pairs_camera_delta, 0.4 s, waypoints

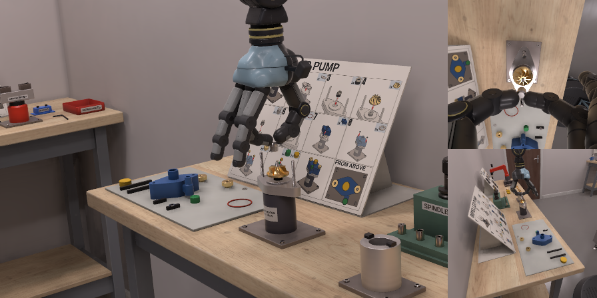R 87 -12 1325, 8 97 25, -83 20 -52, 6, tips 0 -17 159, 30 94 176, 0 12 160, -30 99 175. Base. Camera 1334, -8 -97 -24

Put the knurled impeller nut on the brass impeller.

position x=+5 y=+14 z=-4 rotation rx=-0.3 ry=+0.1 rz=-0.2 grip=-6 thumb thumb_x=+0 thumb_y=+8 thumb_z=-5 index index_x=+0 index_y=+0 index_z=+0 middle middle_x=+0 middle_y=-13 middle_z=-7 ring ring_x=+0 ring_y=+0 ring_z=+0 | base forward=+0 left=+0 turn_left=+0.0
